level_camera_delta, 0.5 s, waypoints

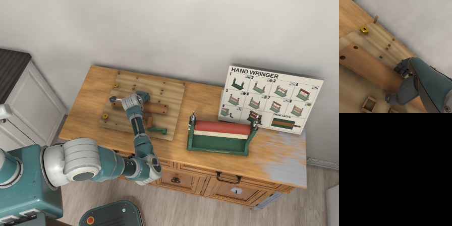R -180 1223 724, 1 100 -1, 20 0 98, 65, tips 15 7 124, 21 87 125, 4 87 125, -13 88 122, -28 90 109. Base. Camera 1256, -2 88 48, 100 2 0

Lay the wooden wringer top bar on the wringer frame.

R500500500500499501473t500509500i500491500m500490500r500490500l500491500 B500500500
